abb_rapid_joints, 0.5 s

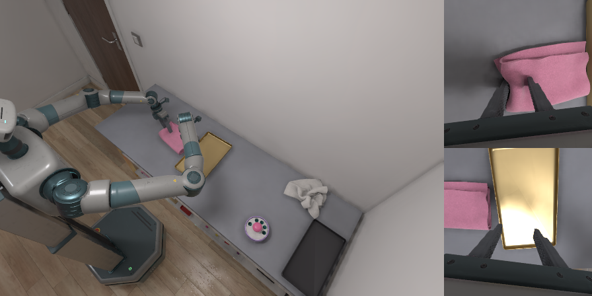R joints 69 37 -74 94 -106 94 64, 641 -217 139, 0 0 -100, -18 -98 0, 73. L joints 65 22 -80 68 -98 70 39, 701 83 22, -1 -30 -95, -4 -95 30, 45. Torso joints 785. Base. Camera 170 -857 1283, 42 37 -83, 64 -77 -1
T_ROB_R: MoveAbsJ [69.5,36.8,-73.6,93.7,-106.4,94.4,64.0], vmax, fine, tool0;
T_ROB_R: g_MoveTo 73.4;
T_ROB_L: MoveAbsJ [64.9,22.4,-79.6,67.9,-98.4,69.7,39.5], vmax, fine, tool0;
T_ROB_L: g_MoveTo 44.9;
Set_torso [784.8];
Set_base [0.0,0.0,0.0];

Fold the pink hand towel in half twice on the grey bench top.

T_ROB_L: MoveAbsJ [64.2,22.1,-78.9,67.4,-97.5,68.9,38.6], vmax, fine, tool0;
T_ROB_L: g_MoveTo 27.6;
Set_base [0.2,-0.1,0.0];
